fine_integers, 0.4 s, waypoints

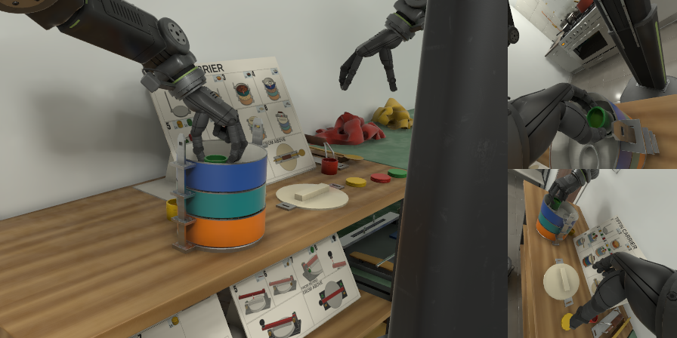R 516 -155 242, 0 0 -100, 28 96 0, 81, tips 13 -10 103, 18 89 104, 3 89 105, -11 90 102, -24 88 86. L 341 197 154, 2 0 -100, 41 91 1, 33, tips 13 -16 104, 20 -62 105, 6 -61 105, -8 -36 47, -18 -35 43. Base. Camera -537 379 414, 92 -26 -29, -26 -96 3
51649,-15545,24230,4475,31077,-36,8060,1256,-1030,10331,1775,8900,10427,331,8949,10526,-1055,8991,10217,-2367,8785,8576,34096,19671,15376,6602,30552,118,3299,1286,-1569,10429,1989,-6158,10499,561,-6098,10487,-818,-3590,4679,-1847,-3498,4307,0,0,0

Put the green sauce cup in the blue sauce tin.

51622,-15548,24247,4503,31107,-18,8060,1253,-1026,10332,1776,8898,10428,330,8947,10526,-1056,8989,10218,-2368,8783,8577,34199,19734,14994,6553,30593,56,1892,1399,-3284,10038,1871,-5330,10331,548,-5272,10252,-828,-3512,4731,-1797,-3410,4301,-1,1,-2
